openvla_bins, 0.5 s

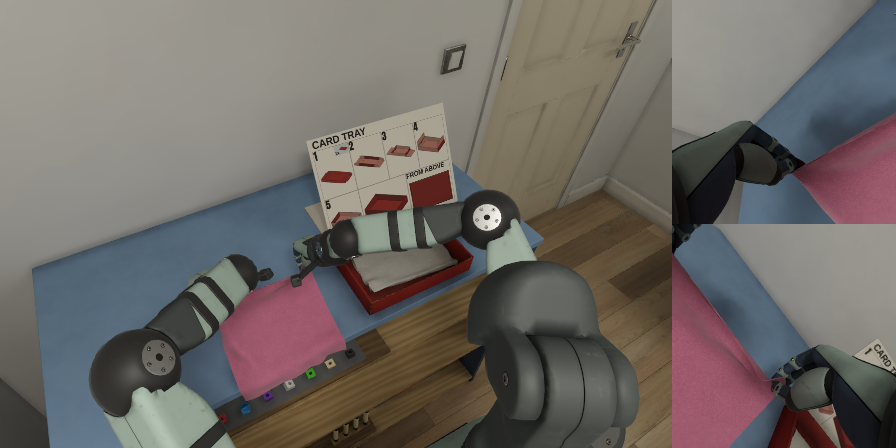R -68 100 999, -4 66 75, -52 -65 55, 0, tips 13 39 101, 18 47 104, 4 50 104, -11 46 102. L -253 159 926, -5 67 74, 71 55 -44, 0, tips 12 -39 102, 15 -43 105, 3 -45 104, -11 -40 102. Base. Camera 911, 0 -71 -71

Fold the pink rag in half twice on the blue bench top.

115 121 155 127 129 127 0 128 128 128 128 128 128 128 128 128 128 128 128 114 121 156 126 130 126 0 128 128 128 128 128 128 128 128 128 128 128 128 128 128 128
